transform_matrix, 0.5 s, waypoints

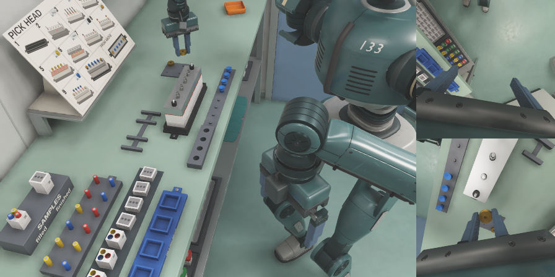R 286 -528 143, 0 -1 -100, 99 -10 1, 26. L 465 229 265, 0 0 -100, 0 100 0, 110. Base. Camera 745 491 822, -33 -63 -70, -86 51 -6
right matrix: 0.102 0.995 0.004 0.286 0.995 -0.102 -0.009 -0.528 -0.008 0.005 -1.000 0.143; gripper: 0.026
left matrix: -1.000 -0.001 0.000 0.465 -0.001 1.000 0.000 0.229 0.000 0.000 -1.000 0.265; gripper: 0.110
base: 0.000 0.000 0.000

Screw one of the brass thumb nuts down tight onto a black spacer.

right matrix: -0.125 0.992 -0.002 0.275 0.992 0.125 0.001 -0.490 0.002 -0.002 -1.000 0.160; gripper: 0.015
left matrix: -1.000 -0.001 -0.001 0.466 -0.001 1.000 0.000 0.229 0.001 0.000 -1.000 0.265
base: 0.000 0.000 0.001
